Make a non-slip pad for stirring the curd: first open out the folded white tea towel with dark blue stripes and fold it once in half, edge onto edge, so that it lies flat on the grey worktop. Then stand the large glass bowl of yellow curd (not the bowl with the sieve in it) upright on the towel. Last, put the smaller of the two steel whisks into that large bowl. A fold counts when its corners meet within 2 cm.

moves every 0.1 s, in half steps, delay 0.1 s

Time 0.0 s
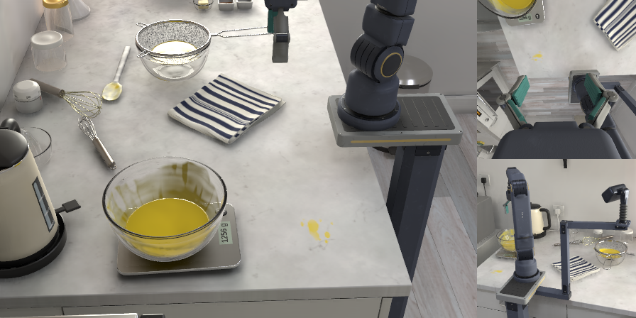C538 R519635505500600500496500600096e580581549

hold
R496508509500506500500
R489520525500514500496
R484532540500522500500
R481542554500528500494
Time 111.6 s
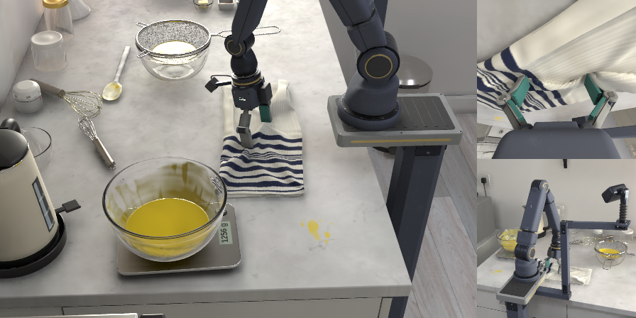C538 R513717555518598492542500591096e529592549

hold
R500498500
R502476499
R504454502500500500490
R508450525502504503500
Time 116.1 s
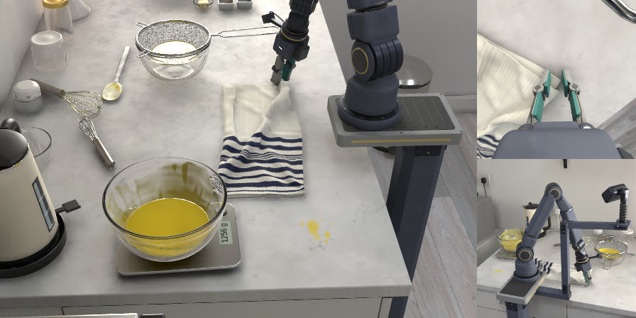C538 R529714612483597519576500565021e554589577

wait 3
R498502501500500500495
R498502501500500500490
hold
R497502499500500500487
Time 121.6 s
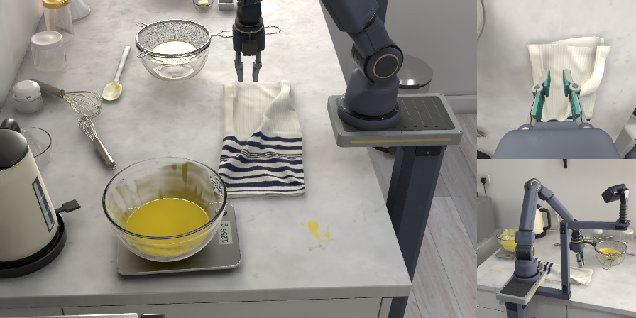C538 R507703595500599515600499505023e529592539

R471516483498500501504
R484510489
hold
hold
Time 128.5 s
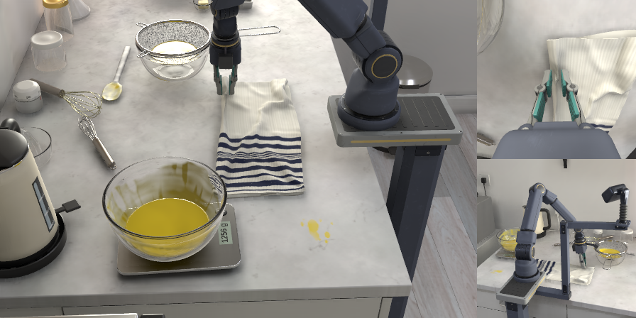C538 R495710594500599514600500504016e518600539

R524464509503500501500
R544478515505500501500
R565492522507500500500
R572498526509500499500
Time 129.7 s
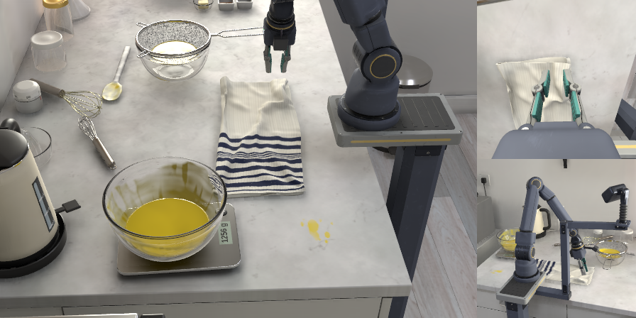C538 R526702605498597525600501505024e538588546

hold
hold
hold
R498520504
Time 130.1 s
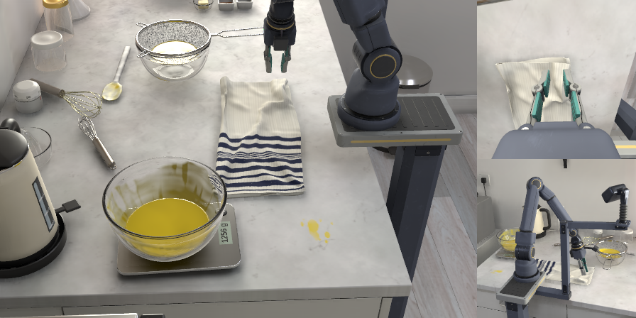C538 R526702605498597526600500504024e537588546

R496538505
R497540502
R497532499
R499524498500500500500
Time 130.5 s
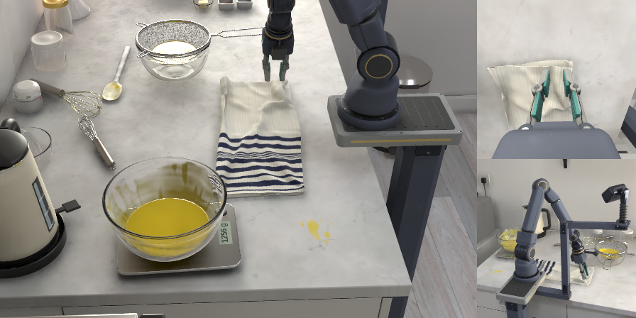C538 R525709606499597526600500504024e534590552

R499518498
R500512500
hold
hold
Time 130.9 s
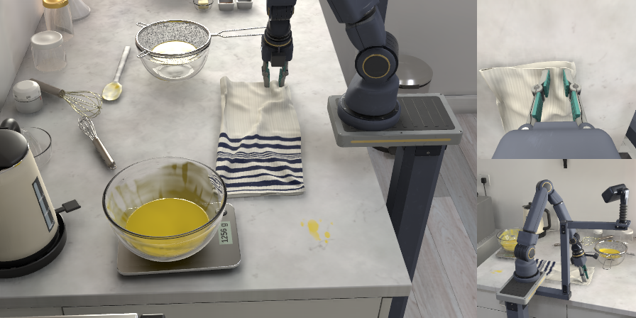C538 R525713606499597526600500504024e532592557

R500498500500500500494
hold
R500500500
R500500500500500500504
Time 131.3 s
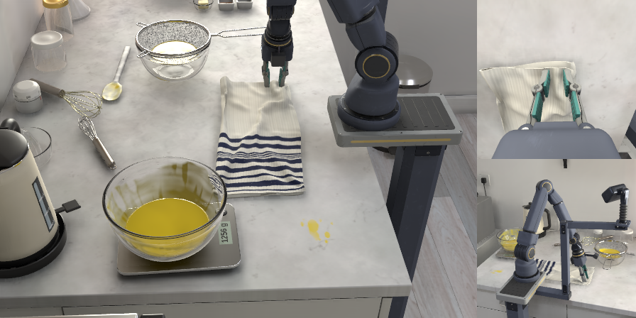C538 R525712606499597526600500504024e532592556

hold
hold
R500500500500500500493
hold
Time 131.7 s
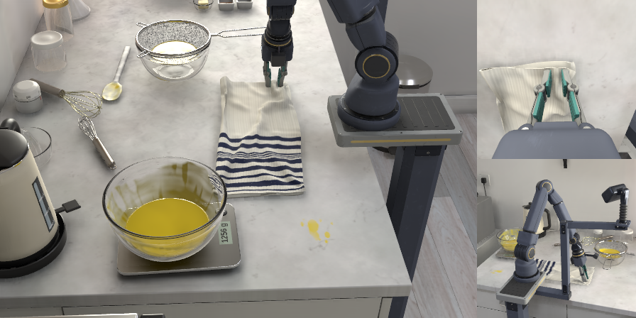C538 R525712606499597526600500504017e532592556

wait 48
R500500500500500500496
hold
R500500500500500500496
hold
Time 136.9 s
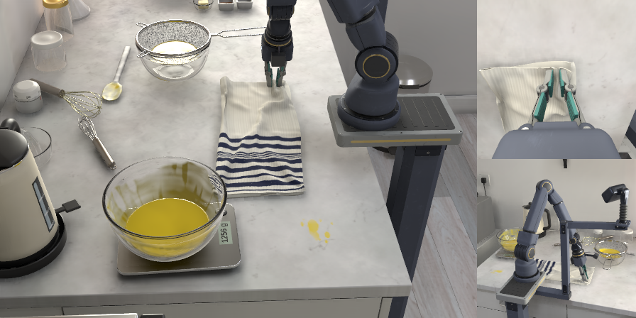C538 R525712606499597526600500504011e532592556

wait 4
R500500500500500500495
hold
hold
hold
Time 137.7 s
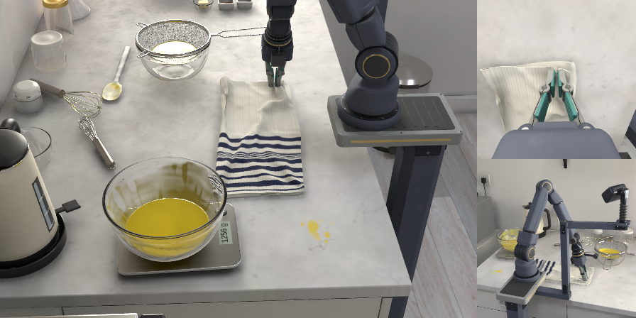C538 R525712606499597526600500504004e532592556

hold
hold
hold
hold
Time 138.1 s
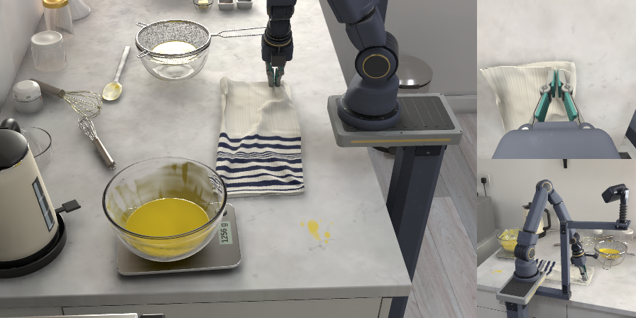C538 R525712606499597526600500504002e532592556

hold
hold
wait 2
R499492503
R498486504
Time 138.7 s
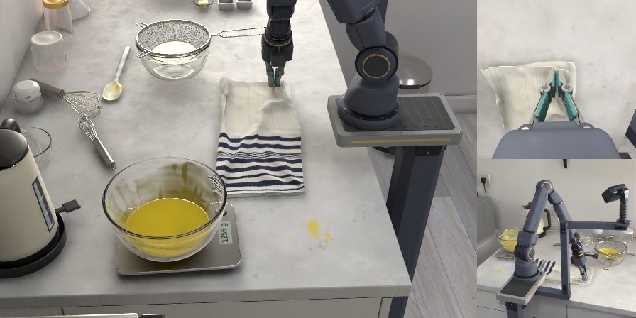C538 R525712606499597526600500504002e532592556

R499484505
R501486509
R503492512
R505496511
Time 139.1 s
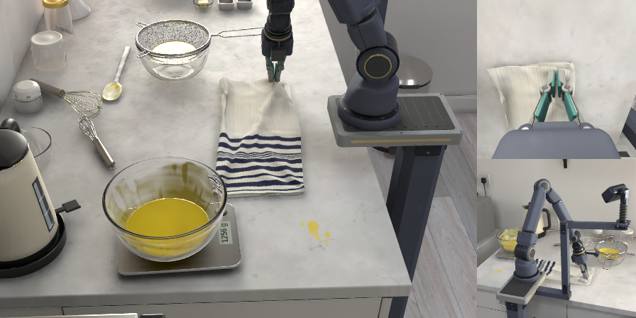C538 R525709607499597526600500504002e533591554

R504498507
hold
hold
hold
R505500501
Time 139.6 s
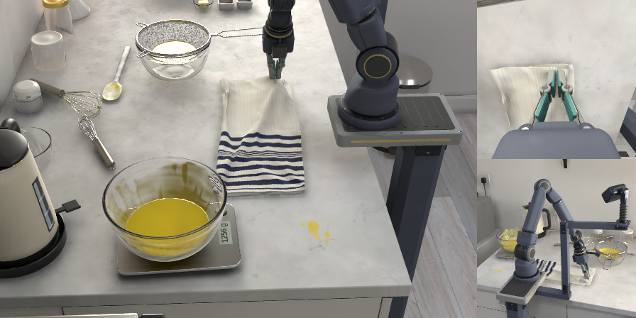C538 R525708609499597526600500504002e533591554

R511502503
R511506503
R507512500
R502516499
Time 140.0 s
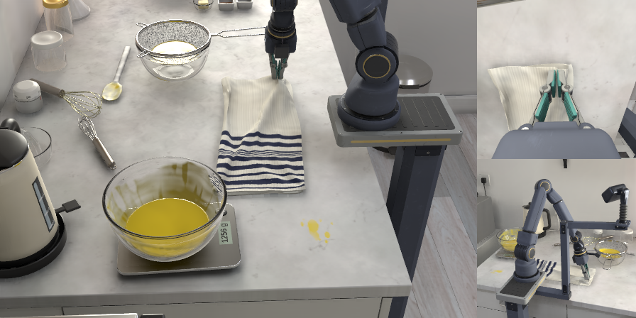C538 R527709609499597526600500504002e534590556

R498514501500500500514
R498508501500500500512
hold
R496500500
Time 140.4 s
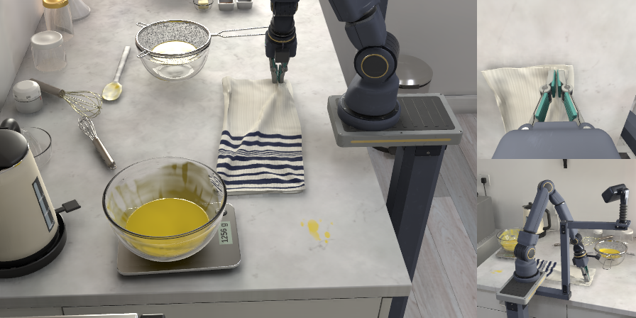C538 R527712609499597526600500504002e533591559

hold
R496500500
R497494499
R498480497
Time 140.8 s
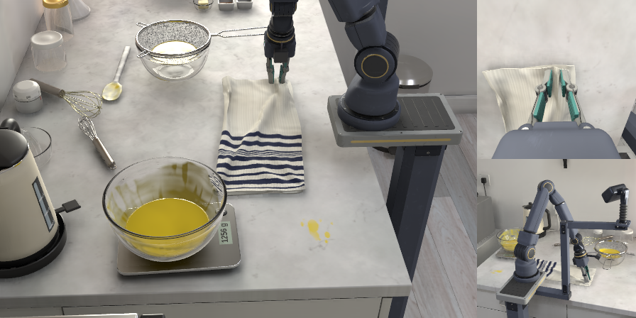C538 R526712609499597526600500504014e533592559

R499466491
R498462489
R493460488500500500511
R482454485e509492441
